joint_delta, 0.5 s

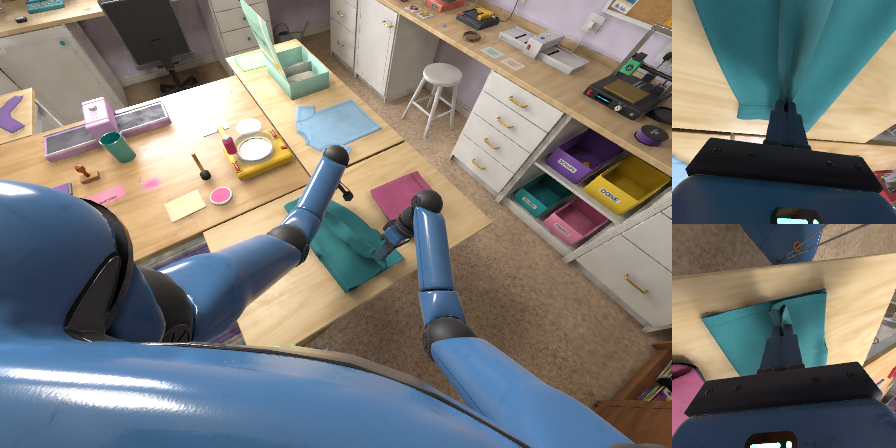R joints -17 22 79 26 -112 -29, 476 0 79, -32 32 -89, -73 51 45, 4. L joints -2 35 56 -17 -96 61, 618 261 56, -8 29 -96, -86 47 21, 4. Torso joints 673. Base. Head 18 58. Camera 96 21 825, 50 16 -85, 31 -95 0

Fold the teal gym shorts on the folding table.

R530572305511531420497 L482561349474555553497 B500500500
